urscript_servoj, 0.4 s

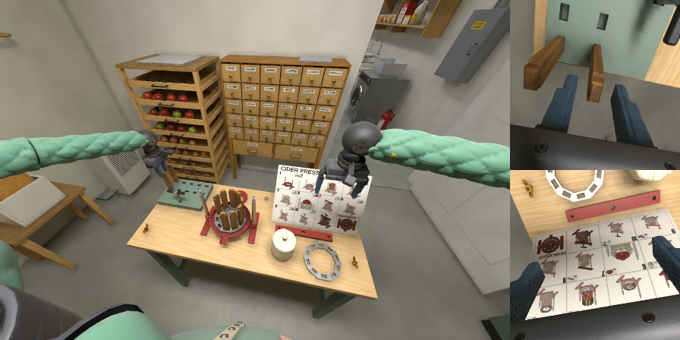R joints 86 56 -88 132 -93 91 -103, 568 -189 353, 0 0 -100, 0 100 0, 110. L joints 86 72 -107 91 88 -69 108, 731 627 167, 0 0 -100, -100 2 0, 35. Torso joints 833. Camera 146 17 798, 73 13 -67, 17 -99 0
servoj([1.5056, 0.9707, -1.5354, 2.3081, -1.6166, 1.5812, -1.8042]) # right
rq_move(0) # right
servoj([1.5081, 1.2609, -1.8705, 1.5939, 1.5364, -1.2007, 1.8899]) # left
rq_move(174) # left
set_torso([0.833])

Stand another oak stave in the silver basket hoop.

servoj([1.4899, 1.2541, -1.8711, 1.5839, 1.5323, -1.1815, 1.8891]) # left
